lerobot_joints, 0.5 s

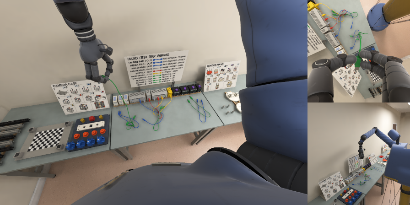R joints 126 10 -102 113 -71 30 45, 579 130 547, 0 0 -100, -87 50 0, 7, tips 0 -17 158, 15 11 160, -15 14 160. Torso joints 866. Base. Head -12 52. Camera 131 -18 874, 60 -13 -79, -21 -98 0
{"j1.pos": 126.2, "j2.pos": 9.7, "j3.pos": -101.6, "j4.pos": 112.9, "j5.pos": -71.1, "j6.pos": 30.5, "j7.pos": 44.6, "grip.pos": 4, "thumb_x.pos": 0.0, "thumb_y.pos": -16.5, "thumb_z.pos": 158.1, "index_x.pos": 15.2, "index_y.pos": 10.7, "index_z.pos": 160.2, "middle_x.pos": -15.2, "middle_y.pos": 14.3, "middle_z.pos": 159.9, "t1.pos": 865.9, "forward.pos": 0.0, "left.pos": 0.0, "turn_left.pos": 0.0, "pan.pos": -11.9, "tilt.pos": 52.0}

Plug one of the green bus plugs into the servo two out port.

{"j1.pos": 125.7, "j2.pos": 10.1, "j3.pos": -102.1, "j4.pos": 113.1, "j5.pos": -70.8, "j6.pos": 29.9, "j7.pos": 49.6, "grip.pos": 0, "thumb_x.pos": 0.0, "thumb_y.pos": -11.4, "thumb_z.pos": 155.5, "index_x.pos": 15.2, "index_y.pos": 6.8, "index_z.pos": 157.6, "middle_x.pos": -15.2, "middle_y.pos": 9.7, "middle_z.pos": 157.8, "t1.pos": 865.5, "forward.pos": 0.0, "left.pos": 0.0, "turn_left.pos": 0.0, "pan.pos": -11.9, "tilt.pos": 52.0}
